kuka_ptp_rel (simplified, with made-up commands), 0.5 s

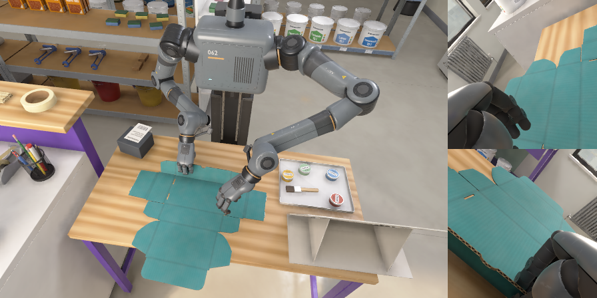R joints -27 28 -43 131 -22 -68 47, 338 -131 847, -4 0 -100, 100 -1 -4, 0, tips 17 34 122, 24 48 124, 6 49 123, -13 47 120. L joints 69 63 -92 118 53 -32 33, 526 55 945, 0 0 -100, -60 80 0, 30, tips 17 -24 123, 26 -70 124, 6 -70 124, -15 -70 121. Torso joints 732. Base. Camera 1028 69 1752, -68 -6 -73, -12 99 3

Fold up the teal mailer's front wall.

R: PTP_REL {A1 1.94, A2 -0.29, A3 0.59, A4 2.20, A5 7.71, A6 -9.29, A7 -2.81}
L: PTP_REL {A1 -1.79, A2 1.14, A3 0.93, A4 1.74, A5 -3.80, A6 -1.77, A7 4.38}
L: GRIP(30.0)
